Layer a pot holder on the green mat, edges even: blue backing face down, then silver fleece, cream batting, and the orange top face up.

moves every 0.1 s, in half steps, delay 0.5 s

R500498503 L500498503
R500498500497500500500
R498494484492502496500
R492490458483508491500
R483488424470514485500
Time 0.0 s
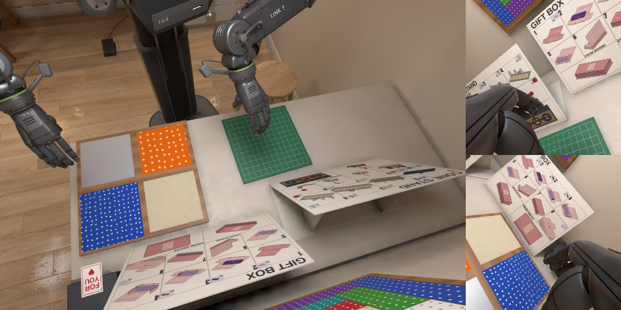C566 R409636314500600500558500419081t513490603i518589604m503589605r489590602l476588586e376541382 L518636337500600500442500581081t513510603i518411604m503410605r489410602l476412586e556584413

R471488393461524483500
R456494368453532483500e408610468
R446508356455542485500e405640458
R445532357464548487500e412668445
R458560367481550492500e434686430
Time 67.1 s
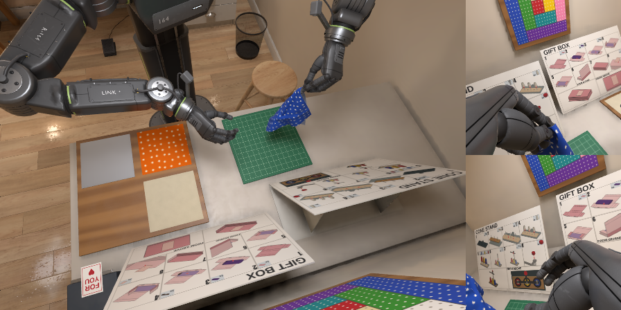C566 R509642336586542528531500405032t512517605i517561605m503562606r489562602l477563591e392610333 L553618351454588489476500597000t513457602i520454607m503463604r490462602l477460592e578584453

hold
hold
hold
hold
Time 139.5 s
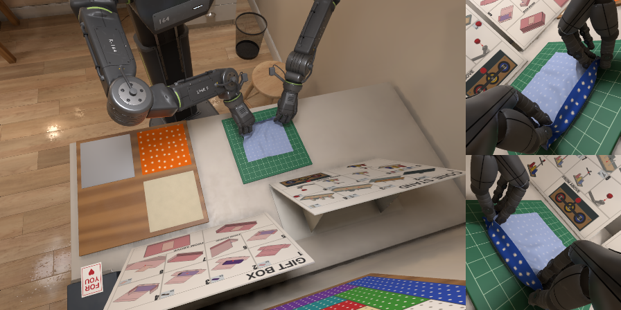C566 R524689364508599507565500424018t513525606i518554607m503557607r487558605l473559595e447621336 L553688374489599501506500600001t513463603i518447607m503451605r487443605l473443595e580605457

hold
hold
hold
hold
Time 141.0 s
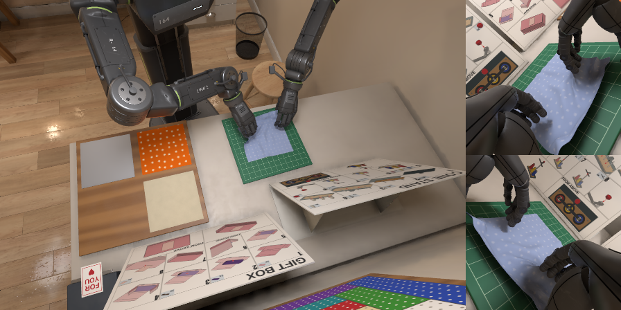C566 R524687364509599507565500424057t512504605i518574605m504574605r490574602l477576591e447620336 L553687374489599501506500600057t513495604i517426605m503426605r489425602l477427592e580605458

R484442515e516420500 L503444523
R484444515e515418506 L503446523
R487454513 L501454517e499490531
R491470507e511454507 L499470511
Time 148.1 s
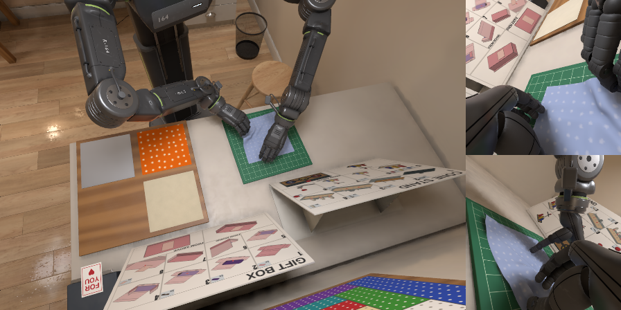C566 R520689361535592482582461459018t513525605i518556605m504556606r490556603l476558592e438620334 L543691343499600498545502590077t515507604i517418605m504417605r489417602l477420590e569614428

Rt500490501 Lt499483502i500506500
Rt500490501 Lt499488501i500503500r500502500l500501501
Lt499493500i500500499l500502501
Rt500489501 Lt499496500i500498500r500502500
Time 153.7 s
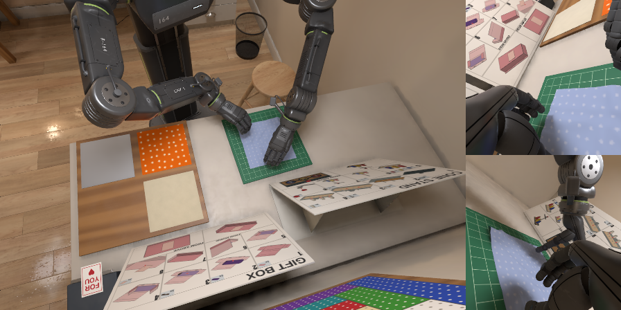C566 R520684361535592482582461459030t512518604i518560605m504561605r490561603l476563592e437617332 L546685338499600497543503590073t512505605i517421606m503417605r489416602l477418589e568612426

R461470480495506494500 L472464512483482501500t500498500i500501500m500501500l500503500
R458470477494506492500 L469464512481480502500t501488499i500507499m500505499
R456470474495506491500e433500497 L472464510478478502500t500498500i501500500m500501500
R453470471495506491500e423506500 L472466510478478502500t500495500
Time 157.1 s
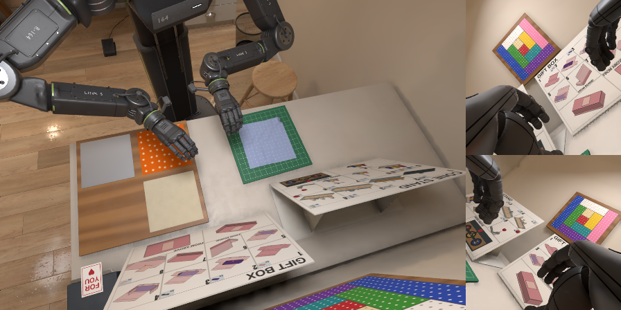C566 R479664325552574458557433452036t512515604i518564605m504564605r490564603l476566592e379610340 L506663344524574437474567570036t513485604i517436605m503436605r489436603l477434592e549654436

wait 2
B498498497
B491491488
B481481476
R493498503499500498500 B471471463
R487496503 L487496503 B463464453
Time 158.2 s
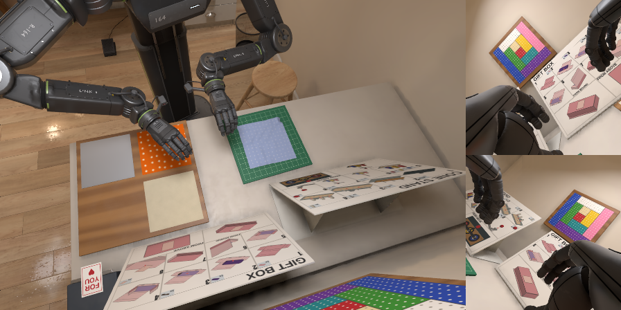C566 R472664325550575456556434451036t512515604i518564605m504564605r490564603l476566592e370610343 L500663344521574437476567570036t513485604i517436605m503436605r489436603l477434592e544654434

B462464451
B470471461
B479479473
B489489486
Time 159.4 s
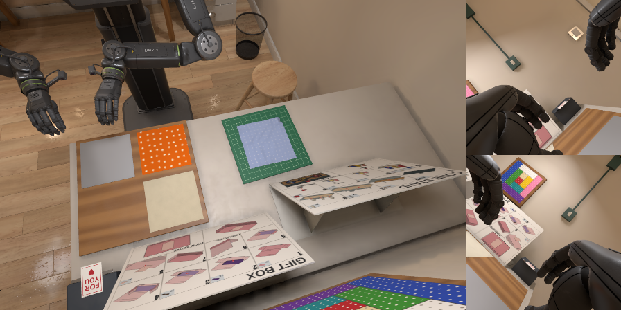C566 R384663340534574442538433436036t512515604i518564605m504564605r490564603l476566592e294611387 L416663349501574433499567574036t513485604i517436605m503436605r489436603l477434592e487654420

hold
hold
hold
R502506506t501496500i500504500m500504500r500504500l500504500 L501508507t500504500i500496500m500496500r500496500l500496500
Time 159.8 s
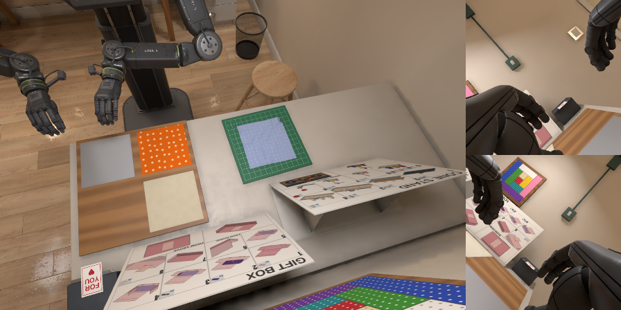C566 R383663340534574442537433436036t512515604i518564605m504564605r490564603l476566592e294611388 L415663349501574433499567574036t513485604i517436605m503436605r489436603l477434592e487654420

R503516510497500500500t501491500i500510500m500510500r500510500l500510500 L500518513497500500500t500510500i500490500m500490500r500490500l500491500e496520521
R507526515496500498500t500486500i500515500m500514500r500515500l501511499 L500528516496500501500t500515500i500485500m500485500r500486500l500487498e490532536
R507532518495500497500t500487500i500513500m500513500r500513499l501509498 L499534518494500499500t500513500i500487500m500487500r500487500l500490497e487542548
R506536521495500497500l500506498 L499538518493500501500l500494498e484544554
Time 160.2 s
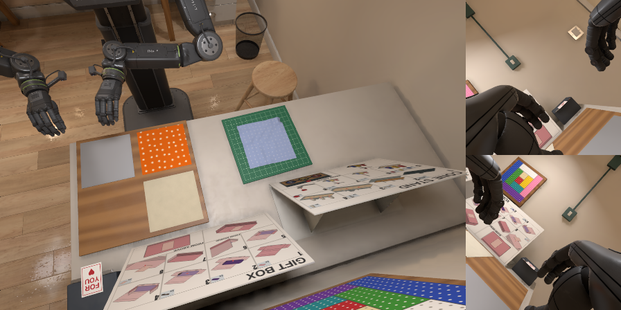C566 R384664340534574442538433436036t512515604i518564605m504564605r490564603l476566592e294611388 L416663349501574433499567574036t513485604i517436605m503436605r489436603l477434592e487654420

R505538519495500497500 L499542518493500501500e482544558
R505542519493500498500 L501546517492500499500e482540558
R507544518493500498500 L502548516492500499500
R508546517493500498500e517542496 L504550515492500499500
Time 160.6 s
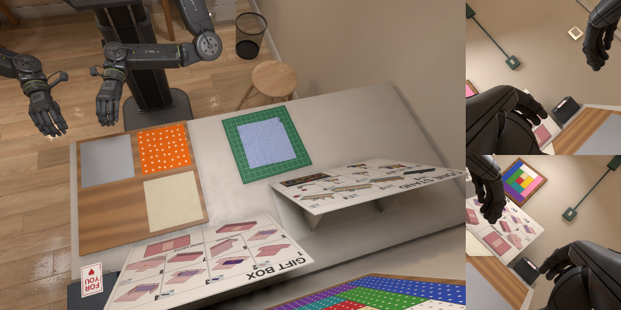C566 R384666341534574442537432437054t513507604i518573605m504573606r490573603l476575592e295612387 L415665350501574433499567574054t513494605i517427605m503427605r489426603l476424591e487656422

R510548515495498497500 L504552515493500501500
R507548512495498497500 L502552512493500501500
R504548512495498497500e517542502 L500550510493500501500
R502546509495500497500 L498546507
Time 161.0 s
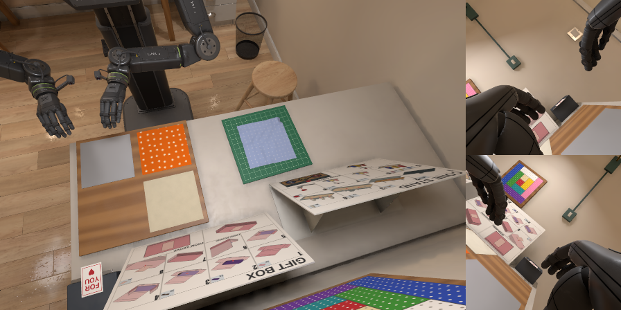C566 R385672343536571440536430439070t513498604i518581605m504581605r490581602l476581589e297616385 L415671352500571430499570571070t513502604i517419605m503419605r489419603l476418589e484663431

R501546507e513538507 L501544504496500501500
R501542504 L502542503
R501540502 L504540502
R502538499 L503538500
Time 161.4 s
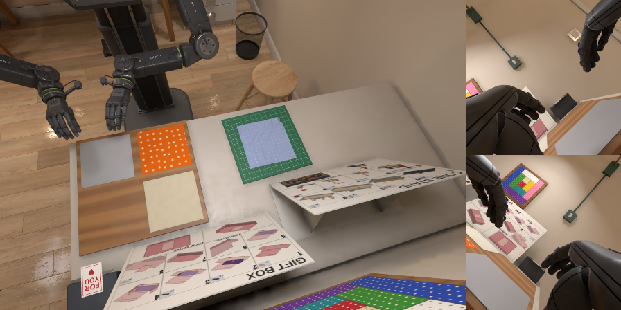C566 R386679345537569437535427441070t513498604i518581605m504581605r490581602l476581589e300622385 L415679354501568427499573568070t513502604i517419605m503419605r489419603l476419589e483666437

R502536496 L503534498
R503532495 L502530496
R503526495 L503528495
R502522496 L503524495
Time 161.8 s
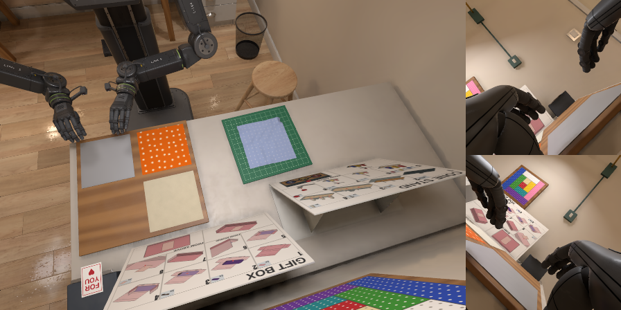C566 R386686346538566436534425443070t513498604i518581605m504581605r490581602l476581589e302628385 L415687354501566425499575566070t513502604i517419605m503419605r489419603l476419589e482667439

R502518496 L503520495
R503512498
R502506499
L501502502
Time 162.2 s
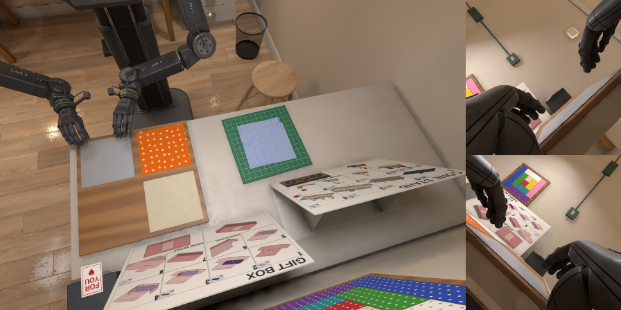C566 R386692345539566436534425443070t513498604i518581605m504581605r490581602l476581589e305632385 L416692354501566425499575566070t513502604i517419605m503419605r489419603l476419589e480668439

hold
hold
hold
R501502502 L501502502
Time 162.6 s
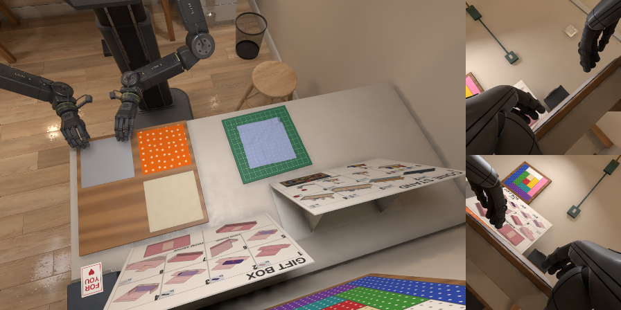C566 R386696344539566436534425443070t513498604i518581605m504581605r490581602l476581589e306633385 L416696353501566425499575566070t513502604i517419605m503419605r489419603l476419589e479668439

R501504502 L501504502
R501508502 L501506502
R502510503 L500506503
R502510503 L500506503
R502508503 L500506503
hold
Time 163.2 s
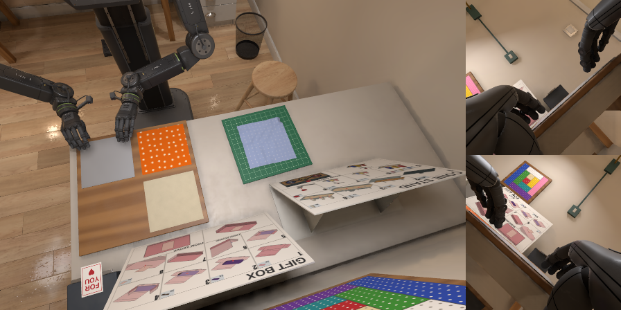C566 R386696344538567436534425443070t513498604i518581605m504581605r490581602l476581589e306634385 L416697353501566425499575566070t513502604i517419605m503419605r489419603l476419589e479668439

R500502503
R499502506 L501502504
R499500508 L501502507
R499500511m500498500 L499500511
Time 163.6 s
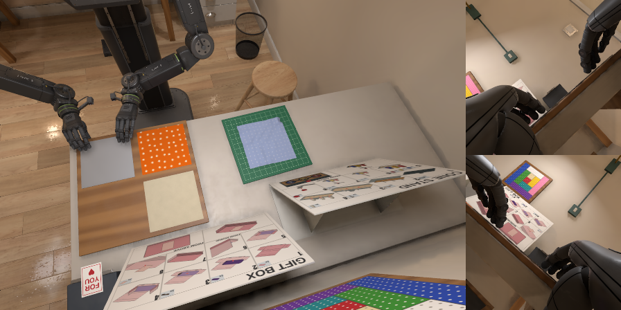C566 R386698344538567436534425443070t513498604i518581605m504581605r490581602l476581589e307635385 L416698353501566425499575566070t513502604i517419605m503419605r489419603l476419589e479668439

R498500514i500498501 L498500514i500502501m501502500
R497500515i500497501m500497500e492504509 L498500517
R497500518 L497500518e504502502
R495500519m500496500 L497500518m500503500
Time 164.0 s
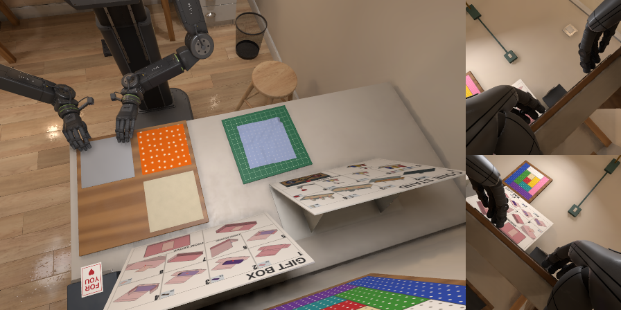C566 R386698344539566436534425443072t513498604i518582605m504582605r490581602l476581589e307635385 L416698353501566425499575566071t513502604i517418605m503418605r489419603l476419589e478669439

R495500519 L497498518i501503500
R494502518i500496500 L497500518m500503500
R494502518 L497500518i500503500
R494502518m499496500 L497500518m500503500
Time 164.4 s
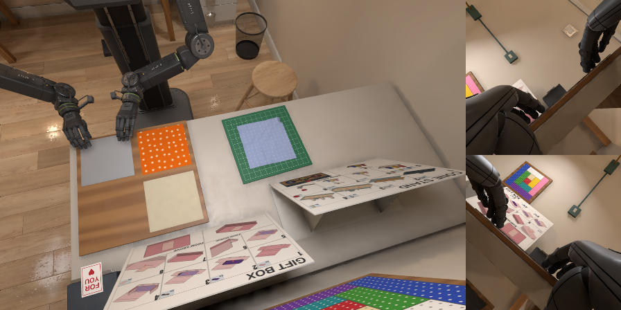C566 R386698346538566436534425443072t513498604i518582605m504582605r490581602l476581589e307635386 L415698355501566425499575566071t513502604i517418605m504418605r489419603l476419589e479669440

R495502517 L497500518
R497502515i500496501e492504512 L497502515m499503501
R497500512m500495500 L500502513
R497500510
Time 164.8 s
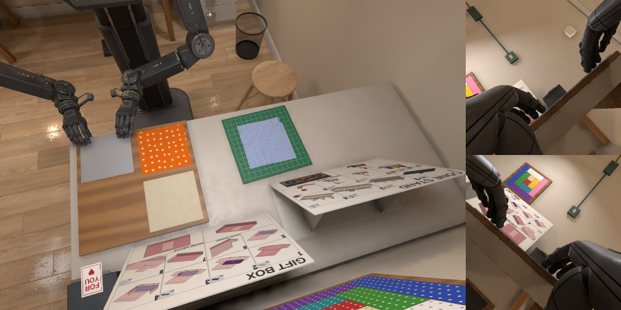C566 R385698349539566436534425443071t513498604i518582605m504582605r490581602l476581589e305636387 L415698357501566425499575566070t513502604i518419605m504419605r489419603l476419589e479669441

Ri500495501 Li500503501
Lm500504500
Ri500495501 L501500502
Lm500505500
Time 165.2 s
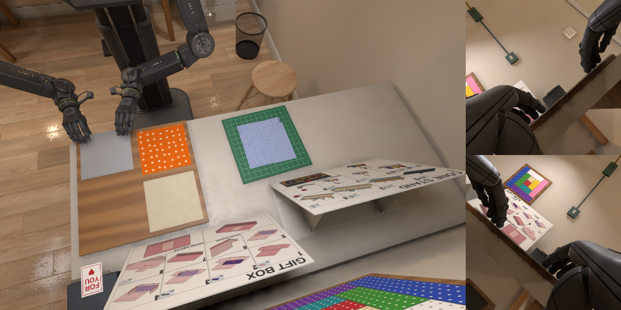C566 R384699351539566436534425443071t513498604i517582605m503582605r490581602l476581589e305636388 L414698360500566425499575566070t513502604i518419605m503419605r489419603l476419589e479670442

Rm500495501 Li499504500
hold
R501498502 L501498502
R501494502501500502500 L503494500m500504500
R500490500 L503488500
R502484499 L503484500
R502480496 L503480500
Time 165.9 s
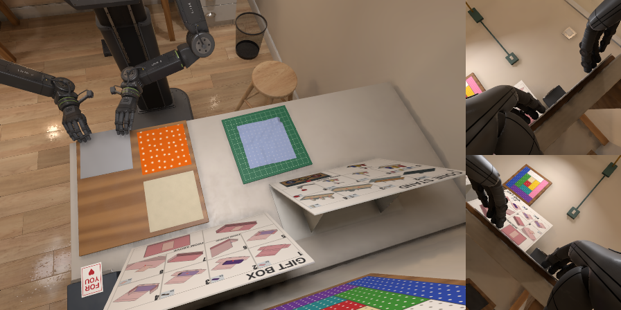C566 R384698352539566436534425443071t513498604i518581605m503581605r490581602l476581589e304636389 L414698360500566425499575566070t513502604i518419605m503419605r489419603l476419589e479670443

R502478496i500500499m500500499 L503478498i501498500m500498500
Ri500503499m500503499 Li501497500m500497500
R502490499i500504499m500504499
Ri500503500m500503500 L501494502
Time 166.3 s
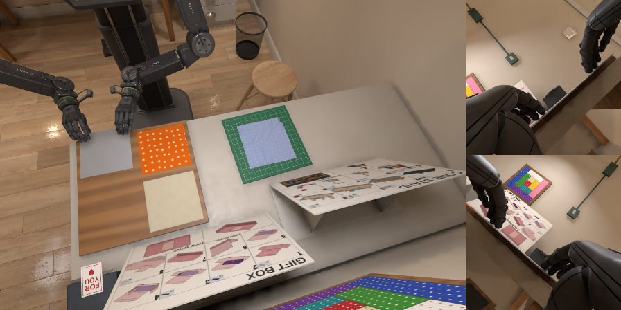C566 R384698352538567436534425443068t513498604i518578606m503579606r490581602l476581589e303636389 L414697360500566425499575566067t513502604i517422605m503422605r489419603l476419589e479670443

Lm500499500
hold
hold
R500490497t500504500i500497500m500497500r500496500l500498501 L502492496t500497500i500502500m500503500r500501499l501502501
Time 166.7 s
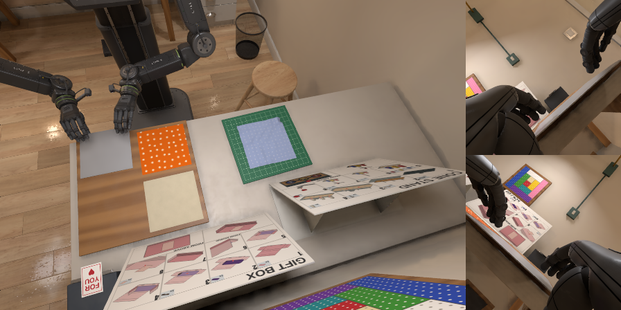C566 R384695351538567436534426443068t513498604i518578605m503578605r490581602l476581589e302634389 L414695360500566425499575566069t513502604i518420605m503420605r489419603l476419589e480669443

R502484493t500509500i500492500m500491500r500491500l501493502 L504484492t500492500i500508500m500508500r500507499l501507503
R503480488t500513500i500488500m500488500r500487500l501489502 L503480488t500488500i500511500m500512500r500511500l500511502
R504482486t500513500i500488500m500488500r500487500l500490501 L504480489t500488500i500511500m500512500r500513500l500511501
R505486491t500512500i500488500m500488500r500488500l500489500 L504486492t500489500i500511500m500512500r500512500l500511500
Rt500502500i500499500m500499500r500496500l500495500 Lt499500500i500501500m500501500r500507500l500504500
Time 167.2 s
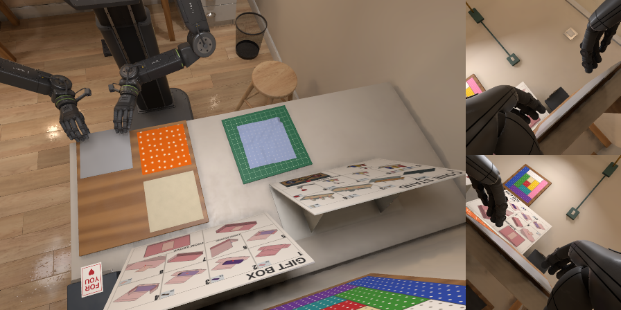C566 R384695351538567436534426443070t513498604i518581605m503581605r490581602l476581589e302634389 L414694360501566425499575566070t513502604i518420605m503419605r489419603l476419589e480669443

Rt500507499i500497499m500498499r500496500l500495500 Lt501488498i500506499m500503499r500506500l500505500
Rt500501500i500496500m500497500 Lt500499500i500503500m500503500r500502500l500502500
R501498502t500503500i500495500 Lt500496500i500505500m500505500r500503500l500502500
Rt500499500i500500501m500501500 Lt500490498i500506499m500503499l500501500
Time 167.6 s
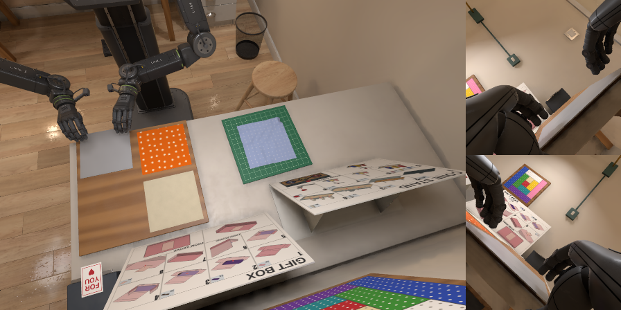C566 R384692349538567436535426443043t513512604i518567605m503567605r490566602l477569592e301633389 L414691358500566425499575566044t513489605i518432606m503433606r489431602l477431592e481669442

Rt500507499i500498499m500500499r500496500l500496500 Lt500499500i500502500m500502500r500502500l500502500
R501500502t500504500i500495500m500495500l500495500 L501502502t500497500i500504500m500505500r500505500l500505500
Rm500496501r500496500l500495500 L500504500t500499501r500505500l500505500
R501500502t500502501m500496501r500496500l500495500 Li500504500m500505500r500505500l500505500
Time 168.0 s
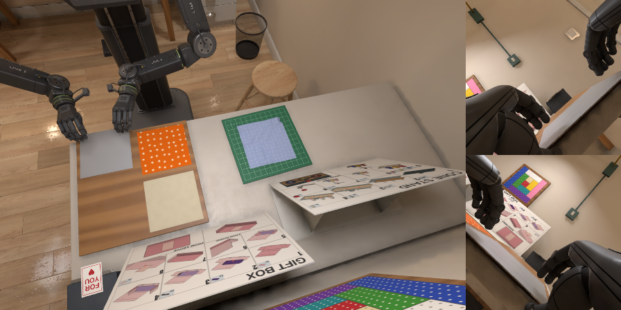C566 R385691348538567436534426443032t513517604i518562605m503563605r490561602l477563592e301632389 L415691357501566425499575566032t513483604i518438605m503438605r489438602l477437592e481669441

Rt500503500i500495500m500495500r500496500l500495500 L501502502t500497500i500504500m500505500r500505500l500505500
Rt500504500i500494500m500494500r500496500l500495500 Lt500497500i500504500m500505500r500505500l500505500
Rt500504500i500494500m500494500r500496500l500495500 Lt500496500i500505500m500505500r500505500l500505500
R501498502t500504500i500494500m500495500r500496500l500495500 Li500505500m500505500r500505500l500505500
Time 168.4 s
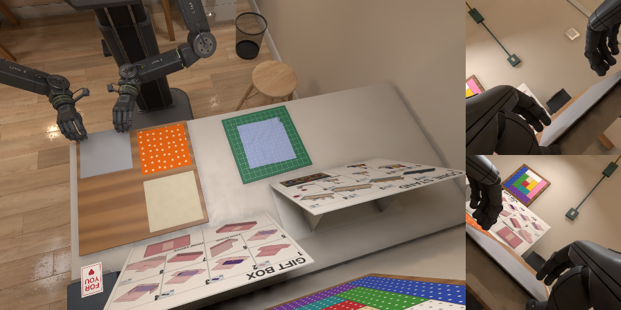C566 R385691348538567436534426443025t513521604i518558605m503560605r490557602l477559592e301632389 L415691357501566425499575566024t513479604i518442605m503442605r489442602l477440592e481669441

Rt500504500i500494500m500494500r500496500l500495500 Lt500496500i500505500m500505500r500505500l500505500
Rt500504500i500494500m500494500r500496500l500495500 Lt500496500i500505500m500505500r500505500l500505500
Rt500504500i500494500m500494500r500496500l500495500 Lt500496500i500505500m500505500r500505500l500505500
Rt500504500i500494499m500494500r500496500l500495500 Lt499496500i500505500m500505500r500505500l500505500
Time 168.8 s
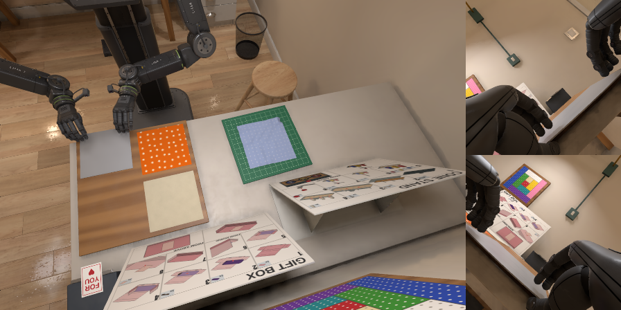C566 R385692348538567436534426443016t513524604i518552606m503554605r490553602l477553592e301632389 L415692357501566425499575566015t513475604i518447605m503448605r489448602l477446592e480669441

Rt500505500i500493498m500494499r500496500l501495500 Lt499496500i500506499m500506499r500506500l500505500
R501500502t500506500m500493499r500496500l501496500 L501500502t500495500i500506499m500507499r500505500l500505500
Rt500507499m500493498r500496500 Lt500493499i500506498m500503498
Rt500506498m500496498r500495500 Lt500492499i499506498
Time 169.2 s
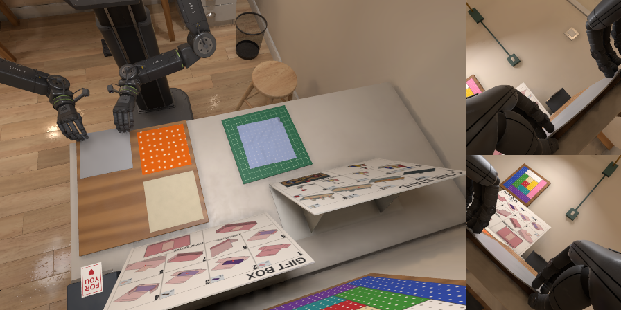C566 R385691348538567436534426443005t513529604i518545606m503547606r490548602l476546592e301632389 L415692357501566425499575566005t513470604i518453605m503453606r489454602l477453592e481669441

Rt500512496i499492497m501494497 Lt500493498i499503499m501505498
Rt501517494i498490496m501493496 Lt501488496i499506498m501507498
Rt501519493i498489495m501492496 Lt502483493i499509496m501508497
Lt502482493i499510496
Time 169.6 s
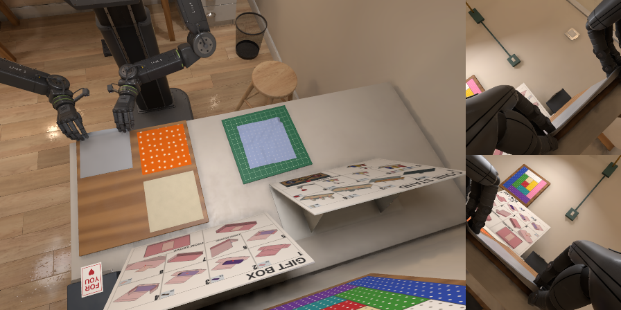C566 R385691348538567436534425443001t513530606i518543606m503544607r490543602l477541592e301632389 L415691357501566425499575566001t513470606i518456606m503456607r489460603l476459592e481669441

Lm500508496
R500500500i499489496
R500498500 L500498500503500500500
R500492500 L503492500
R501486502501500502500 L503486500e505496491
R500480500 L502480499503500500500
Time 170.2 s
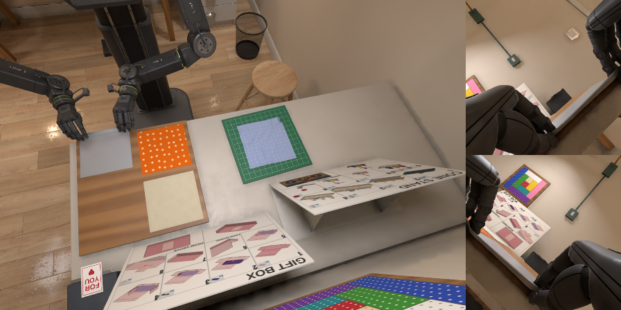C566 R385691348538567436534425443000t513531605i517542606m503544607r490539602l477540592e301632389 L415691357501566425499575566000t513467605i519456606m504456607r489460603l476460592e481669441

R502474499504500502500 L502472499503500500500
R500468497505500503500 L503468498506500501500
R502462496508500504500 L505464496507500499500
R502460493507500505500 L503462495510500500500
R504458492509500505500 L504460492510500500500
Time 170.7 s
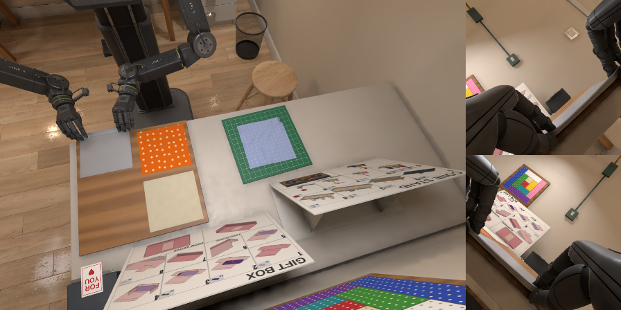C566 R385690348538567436535426443000t513531605i517542606m503544607r490539602l477540592e301632389 L415690357501567426499574567000t513467605i519456606m502458606r489461603l476460592e481668441

R505458491 L503460490510500500500
R505460491507500505500 L504460489508500501500
R505468493505500503500 L504466492
hold
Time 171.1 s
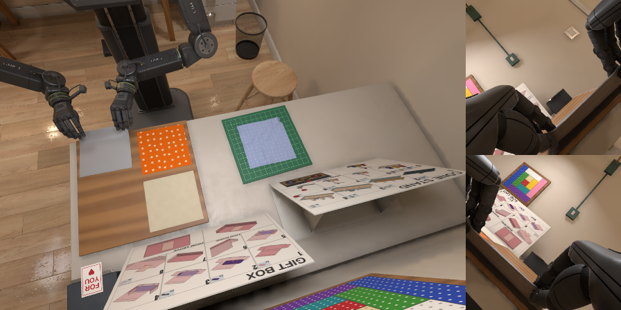C566 R385686348537569438536428441000t513531605i517542606m503543607r490539602l477540592e299629389 L415686356501569428499572569000t513467605i519456606m502458606r489461602l476460592e482668439

hold
hold
hold
hold
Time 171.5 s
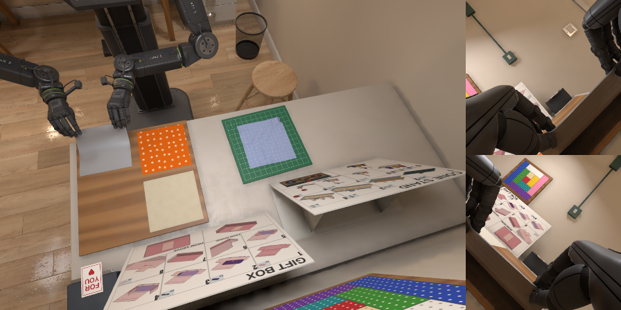C566 R385680346535573441537431438000t513531605i517542606m503543607r490539602l477540592e297625390 L415680355501573432499568573000t513467605i519456606m502458606r489461602l476460592e482666437

R503488498501500502500 L503490498502500499500
R502480493 L502482493503500500500
R504472489502500503500 L504474489e504488479
R504470486 L504470486503500500500
